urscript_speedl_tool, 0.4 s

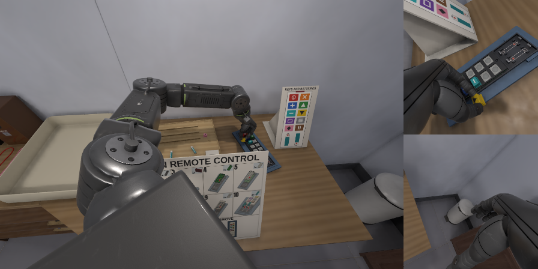R 457 220 68, 0 100 0, 80 0 60, 81, tips 13 -10 103, 18 89 104, 3 89 105, -11 90 102, -24 88 86. L 182 536 440, -21 95 -25, -90 -29 -32, 5, tips 13 -26 104, 14 -50 105, 5 -38 53, -8 -35 47, -18 -35 43. Base. Head 53 49. Camera 600, 0 76 65, 100 0 0

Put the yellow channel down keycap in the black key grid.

speedl(in_tool([-0.002, 0.000, 0.000, 0.00, 0.00, 0.00]), a=5) # right
rq_move(0) # right
set_thumb([0.000, 0.000, 0.000]) # right
set_index([0.000, 0.000, 0.000]) # right
set_middle([0.000, 0.000, 0.000]) # right
set_ring([0.000, 0.000, 0.000]) # right
set_little([0.000, 0.000, 0.000]) # right
speedl(in_tool([0.012, -0.089, -0.008, -0.05, 0.06, -0.05]), a=5) # left
rq_move(255) # left
set_thumb([0.000, 0.000, 0.000]) # left
set_index([0.000, 0.000, 0.000]) # left
set_middle([0.000, 0.000, 0.000]) # left
set_ring([0.000, 0.000, 0.000]) # left
set_little([0.000, 0.000, 0.000]) # left
set_base([0.000, 0.000, 0.000])
set_head([0.00, 0.00])
